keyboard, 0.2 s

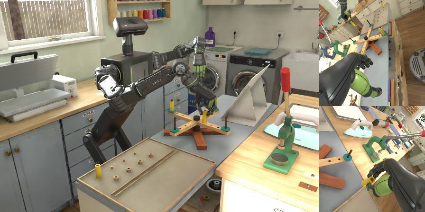R 184 453 1079, -1 100 1, 99 1 -14, 13, tips 14 33 124, 23 61 125, 6 61 125, -10 43 56, -22 42 51. L 221 457 1671, -1 100 0, 12 0 99, 72, tips 15 -3 124, 21 -90 125, 4 -90 126, -12 -91 121, -28 -93 108. Base. Camera 663, -1 36 93, 100 2 0

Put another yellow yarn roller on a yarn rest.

R> d33 r2 w10 e1 x12 L> x1
